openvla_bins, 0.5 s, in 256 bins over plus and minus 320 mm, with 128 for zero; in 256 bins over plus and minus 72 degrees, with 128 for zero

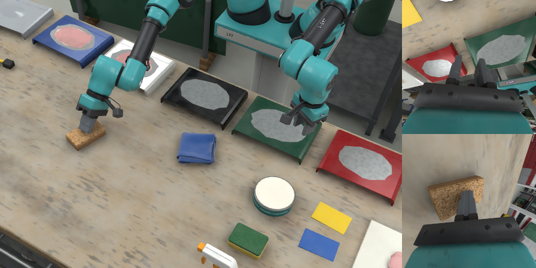R -357 -20 1601, -38 90 21, -39 5 -92, 0. L 293 -24 1468, -5 65 75, -51 -67 55, 30. Camera 2131, 4 -66 -75

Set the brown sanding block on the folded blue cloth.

137 117 138 148 138 120 0 128 128 128 128 128 128 80
